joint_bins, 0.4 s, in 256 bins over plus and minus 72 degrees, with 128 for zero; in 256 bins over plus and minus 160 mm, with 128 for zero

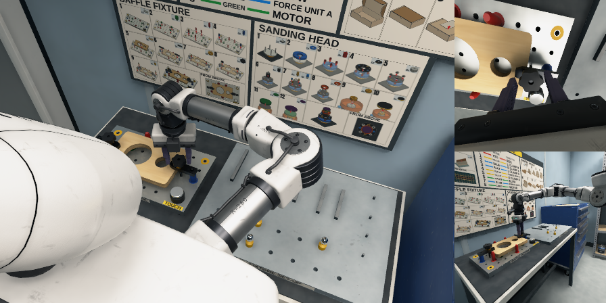R joints 30 102 -95 109 -80 81 54, 673 192 100, 0 0 -100, 40 -92 0, 48. Torso joints 556. Base. Camera 97 -208 887, 62 27 -74, 39 -92 0

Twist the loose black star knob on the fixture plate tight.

128 124 131 128 125 132 46 112 128 128 128 128
